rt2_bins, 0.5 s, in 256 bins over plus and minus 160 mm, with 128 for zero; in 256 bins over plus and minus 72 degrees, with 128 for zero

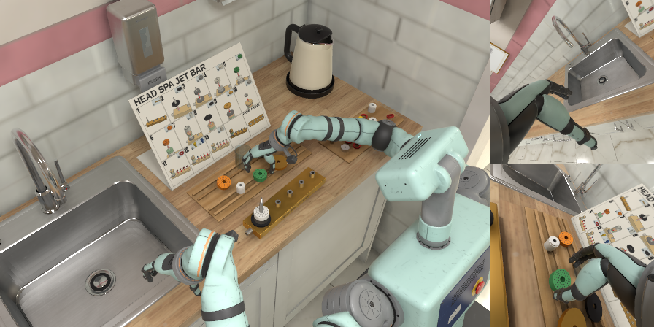R 599 6 51, 0 0 -100, 80 60 0, 55, tips 13 5 105, 20 73 105, 5 73 105. L 356 479 272, 0 1 -100, -91 -42 -1, 81, tips 13 10 103, 18 -89 104, 3 -90 105. Base. Camera -89 690 1118, 50 -46 -73, -68 -73 -1

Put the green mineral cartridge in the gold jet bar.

0 129 126 110 128 128 128 132 128 136 128 128 120 128 128 120 128 128 128 128 128 128 128 0 128 128 128 128 128 128 128 128 128 128 128 128
